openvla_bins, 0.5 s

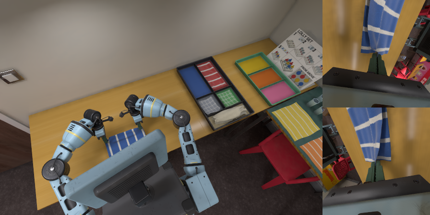R -143 132 1111, 15 79 59, -38 -51 78, 2. L -354 211 1058, 16 79 60, 38 51 -77, 2. Base. Camera 1943, 4 -46 -89

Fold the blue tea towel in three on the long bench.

124 129 149 108 135 123 0 125 129 149 107 135 123 0 128 128 128
